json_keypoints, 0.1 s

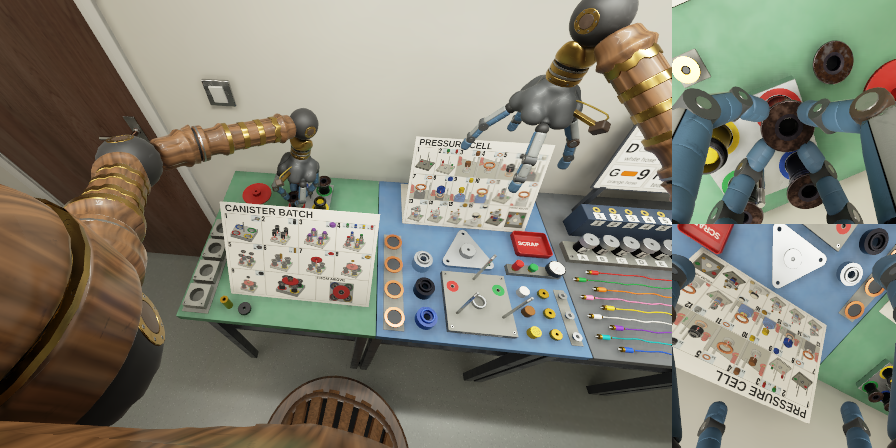R 750 -214 1236, 0 0 -100, 0 100 0, 195, tips 0 -110 179, 109 0 179, 0 109 179, -109 0 179. L 695 361 936, -11 15 -98, -58 80 19, 37, tips 0 31 177, 33 1 177, 0 -26 176, -33 1 178. Base. Camera 108 23 1714, 54 18 -82, 31 -95 0
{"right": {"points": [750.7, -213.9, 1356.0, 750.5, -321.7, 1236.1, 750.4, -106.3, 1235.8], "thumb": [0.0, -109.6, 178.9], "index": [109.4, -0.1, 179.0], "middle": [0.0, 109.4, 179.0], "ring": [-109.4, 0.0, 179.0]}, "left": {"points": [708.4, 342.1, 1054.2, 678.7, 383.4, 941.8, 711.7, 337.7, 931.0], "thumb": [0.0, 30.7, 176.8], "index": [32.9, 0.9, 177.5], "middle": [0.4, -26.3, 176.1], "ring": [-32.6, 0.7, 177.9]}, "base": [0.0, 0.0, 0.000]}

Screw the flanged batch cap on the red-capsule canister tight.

{"right": {"points": [750.6, -214.3, 1355.9, 750.4, -322.0, 1235.9, 750.4, -106.6, 1235.9], "index": [109.3, -0.1, 179.0], "middle": [0.0, 109.3, 179.0], "ring": [-109.3, -0.1, 179.0]}, "left": {"points": [707.0, 343.6, 1049.4, 682.0, 378.2, 935.2, 706.4, 344.4, 927.5], "thumb": [0.0, 11.8, 166.5], "index": [1.1, -0.1, 160.5], "middle": [0.4, 0.2, 161.1], "ring": [0.2, -0.2, 159.9]}, "base": [-0.1, 0.0, 0.000]}
